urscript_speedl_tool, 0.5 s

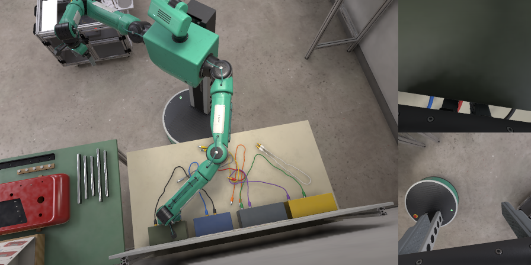R -644 1171 858, 0 100 0, -85 0 53, 110. L -189 1480 49, 0 100 -6, -98 -1 -19, 15. Base. Camera 1546, -3 94 35, 100 3 0

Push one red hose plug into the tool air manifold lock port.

speedl(in_tool([-0.001, 0.001, 0.000, 0.00, 0.00, 0.00]), a=5) # right
rq_move(0) # right
speedl(in_tool([0.018, -0.001, 0.003, 0.00, 0.00, 0.00]), a=5) # left
rq_move(238) # left
set_base([-0.001, 0.000, 0.000])
